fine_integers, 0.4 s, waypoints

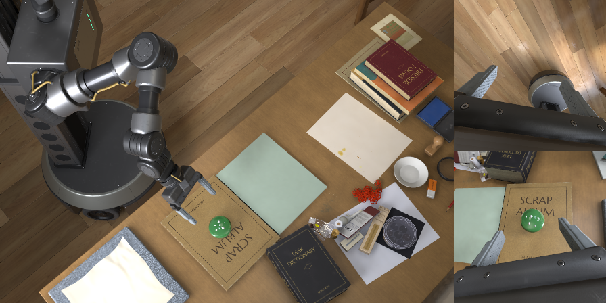R 522 -513 893, 59 -33 -74, -49 -87 1, 94. L 563 387 902, 0 0 -100, 0 -100 0, 110. Camera 650 -1066 2364, -4 44 -90, 100 3 -3
52186,-51301,89264,26789,-6911,10366,9445,56320,38659,90219,-31415,5,2,11000

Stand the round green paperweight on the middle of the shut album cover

52045,-51213,89966,26821,-6911,10340,9445,56380,38625,90206,-31411,5,3,11000
